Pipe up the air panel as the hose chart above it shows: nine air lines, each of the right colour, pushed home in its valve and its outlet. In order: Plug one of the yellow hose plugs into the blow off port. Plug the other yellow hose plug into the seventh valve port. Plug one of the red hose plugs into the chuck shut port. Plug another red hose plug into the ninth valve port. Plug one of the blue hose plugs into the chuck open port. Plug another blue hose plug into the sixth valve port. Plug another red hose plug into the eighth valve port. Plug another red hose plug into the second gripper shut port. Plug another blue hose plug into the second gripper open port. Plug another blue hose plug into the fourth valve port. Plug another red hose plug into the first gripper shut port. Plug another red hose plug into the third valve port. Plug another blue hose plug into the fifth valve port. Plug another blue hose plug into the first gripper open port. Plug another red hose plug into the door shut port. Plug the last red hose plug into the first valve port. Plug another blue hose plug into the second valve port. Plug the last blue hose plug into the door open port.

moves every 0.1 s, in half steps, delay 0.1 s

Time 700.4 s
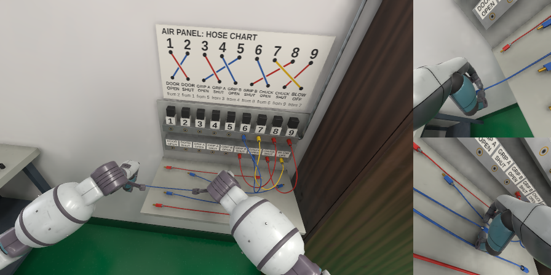C539 R528677372518598504518493598014t524535633i526583635m509554591e574622245 L426674379484598510499510401000t525456634i527429635m508444578e343655282

R507486489502500500500e513490491
R512474481504500500500i500499500e520488482
R513470474504500500500
R512470477504500500500
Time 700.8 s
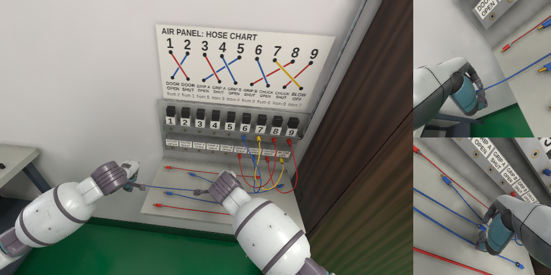C539 R530674369519598506518491598013t524535634i526581635m509554593e576621242 L426674379484598510499510401000t525456634i527429635m508444578e343655282

R510480483
R505490491
hold
hold
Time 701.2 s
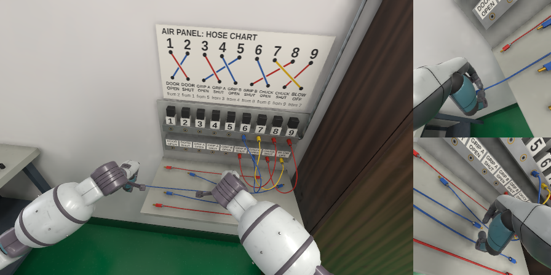C539 R532670366519598507518489598012t524535634i526581635m509554593e579619239 L426674379484598510499510401000t525456634i527429635m508444578e343655282

hold
R495506507t500501500i500499500
R492512515498502500500t500504500i501495500
R486520524496502500500
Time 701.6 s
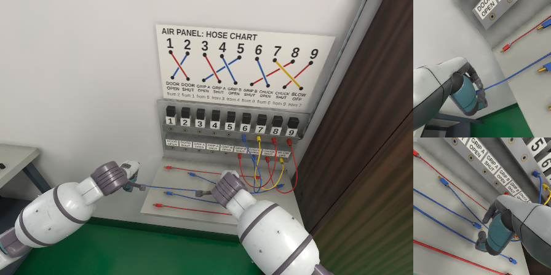C539 R531671367519598507518490598012t524535634i526581635m509554593e579619239 L426674379484598510499510401000t525456634i527429635m508444578e343655282

R485522528496502500500
R488524521496502500500t500500499
R493524511t500498499
R498520502t500501500
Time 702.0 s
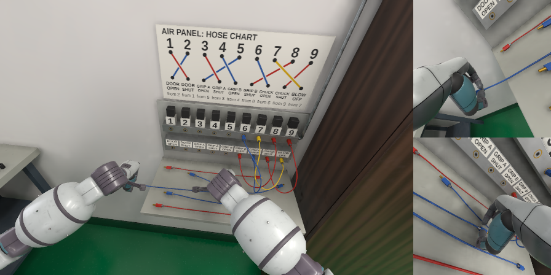C539 R529675371518598503520493598006t524539633i527576635m509554593e574621244 L425675379484598510499510401000t525456634i527429635m508444578e343655282

R500514500t500501499i500497499m500500499
R500506500t500501500i499500500m500500501
Rt500501500 Lt500496498
Ri500502501m500500501
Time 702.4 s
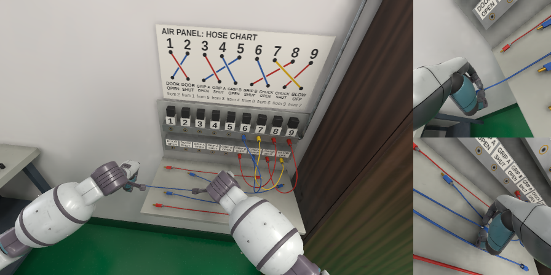C539 R529678371518598503520493598005t524539632i527575635m509554593e573622245 L426674379484598510499510401000t525456634i527429635m508444578e343655282

Rt500501501
Ri500499501
Rt500504500i500495500
Rt500505500
R500504500i501495500
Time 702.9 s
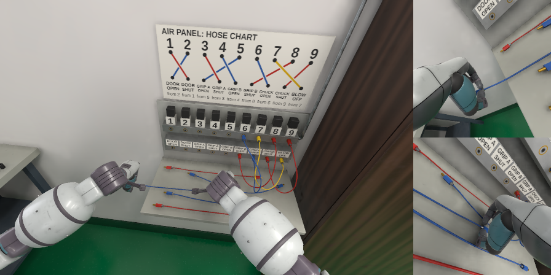C539 R528678371518598504520493598004t524541633i527575635m509554593e573622245 L426674379484598510499510401000t525456633i527428635m508444578e343655282

Rt500500499i500499500
R500504500t501501498i501497498m500500497
Rm500500496
Rt501503499
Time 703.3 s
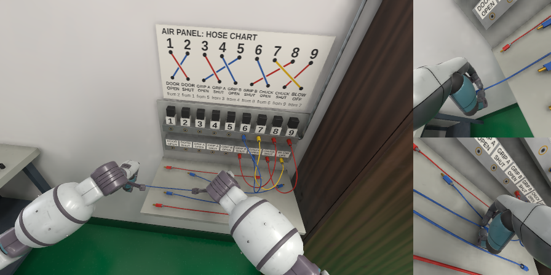C539 R528678372518598504520493598001t524542633i527572635m509554593e573622245 L426674379484598510499510401000t525456633i527428635m508444578e343655282

Ri500497500m500500496
R500500500
hold
R500494500m500500499e506490501
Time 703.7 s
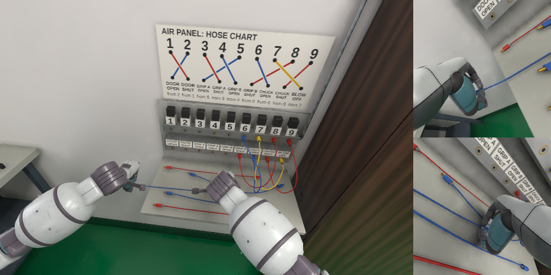C539 R528678372518598504520493598000t524542633i527572635m509554588e573622245 L426674379484598510499510401000t525456633i527428635m508444578e343655282

R502488500
R502476500t500504499m500500499
R500474500i501496498m500500498
R500480500m500500496
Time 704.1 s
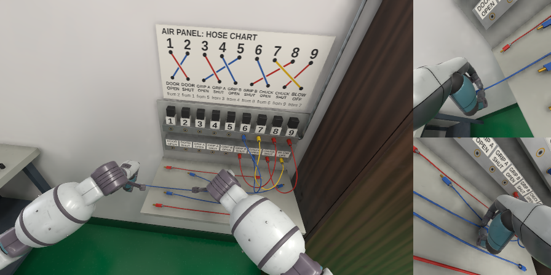C539 R529675371518598503520493598000t525543633i527571635m509554587e574621245 L426674379484598510499510401000t525456633i527429635m508444578e343655282

hold
Rm500500496
Rm500501497
R500498500 L500498498
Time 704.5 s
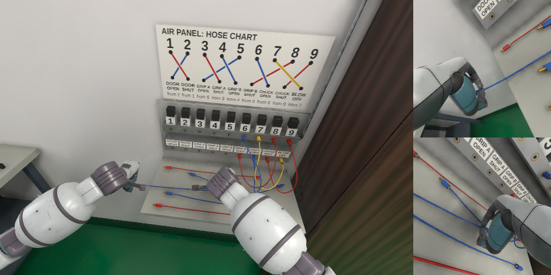C539 R529673371518598503520493598000t525543633i527571636m509554582e574620245 L426674379484598510499510401000t525456633i527429635m508444578e343655282

R499488494t500504499m500501498 L499488494
R498476486 L498478486e488492503
R497464468500498502500 L497464468500502500500
R493458451500496502500m500500499 L495456452500504500500
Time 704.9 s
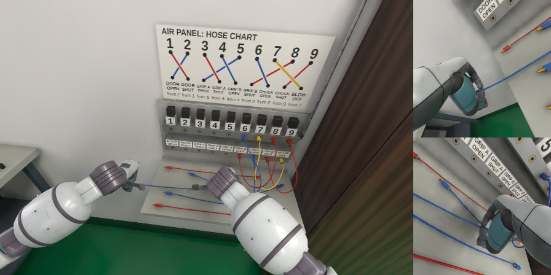C539 R528670370519598504520493598000t525544633i527571636m509556580e575619245 L426672378484598511499510401000t525456633i527429635m508444578e342654282

R492454445500490500500i501495497 L494452446500510500500
R493454451500482500500t500505498i501494497e539474470 L497454450500518502500t500495498
R492452467498472500500t500506497i501493496e540464476 L500454466498528502500t500494497i501506496
R492450483498466500500t501507497i501492496e534460480 L502452482498534500500t500493497i501507496
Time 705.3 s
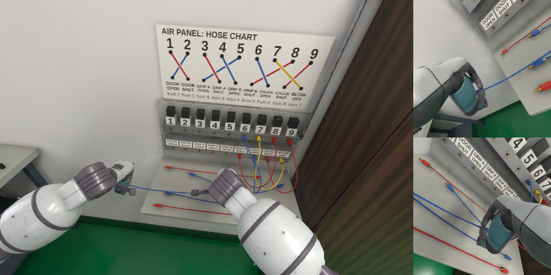C539 R527661360518598506513492599000t524544633i527571636m509556579e582616238 L425663367485598513492511401000t525456633i527428635m508444578e336652280

R493450493498462500500t501508497i502491495 L505448493498538500500t500492496i501508495
R493454493498460500500t501509496i502490494 L512452497498540500500t501491496i502509495
R493466491496460498500 L524460499500540498500
R495474492496460496500 L539466504500540498500
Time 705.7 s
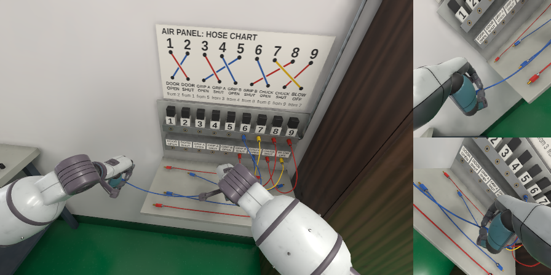C539 R525652358517598509487493599000t525544633i527571636m509556579e588608234 L426653365487598515466510406000t524455633i527428635m508444578e327643283

R493486493494460497500 L549474509500540498500
R491494493493462495500 L556480514500540498500
R491496491493462495500 L558484516500540498500
R491494491495460494500 L560484516500540498500
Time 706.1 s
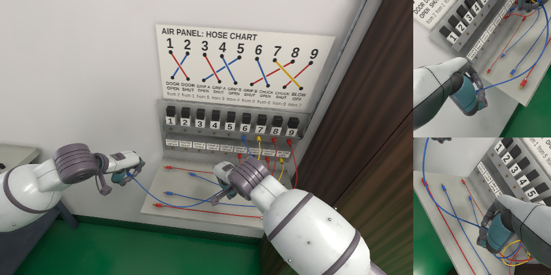C539 R524648356518598511460497592000t525544633i527571636m509556579e591602234 L435647366492598519442511419000t525455633i527428635m508444578e326637290

R491494491493460495500e509470507 L560482514500540498500
R491494491493462495500e505470511 L560482514500540496500
R491494491493462493500 L560482514500540496500
R491494491493462493500 L560482516500540498500
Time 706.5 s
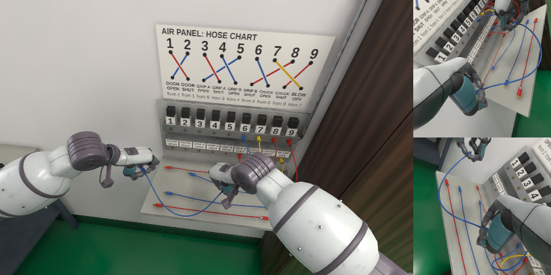C539 R522647354520597512437503577000t525544633i527571636m509556579e593597235 L448644369498598520422511439000t525455633i527428635m508444578e331634299

R491496491493462493500 L560482516502540498500
R493494491493462495500 L560482516500540498500
R491494491493462495500 L560482514500540498500
R491494491493462493500 L560482516500540498500
